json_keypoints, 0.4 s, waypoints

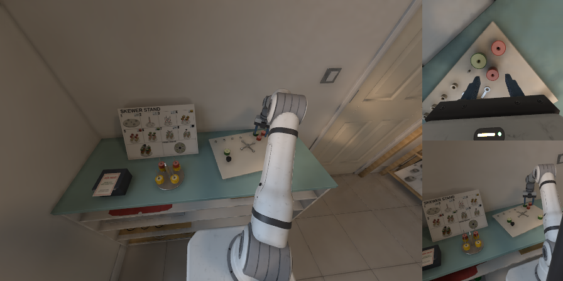R 679 -245 64, 0 0 -100, -50 -87 0, 56. Base. Camera 6 143 671, 72 -6 -69, -9 -100 0
{"arm": {"points": [679.2, -244.9, 183.7, 698.5, -211.7, 63.7, 660.2, -277.8, 63.6]}, "base": [0.0, 0.0, 0.000]}

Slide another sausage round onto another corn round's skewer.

{"arm": {"points": [679.2, -244.1, 178.0, 698.8, -211.2, 58.1, 660.5, -277.3, 58.0]}}
